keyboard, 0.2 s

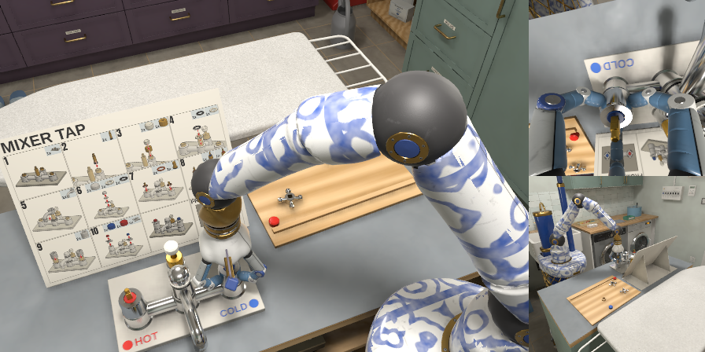R -84 791 487, 0 100 0, -94 0 33, 35, tips 0 -26 132, 21 13 132, -22 13 133. Base. Camera 853, -2 73 68, 100 3 0

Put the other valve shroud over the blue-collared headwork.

> f1 thumb 0 -11 5 index 15 7 8 middle -16 7 8
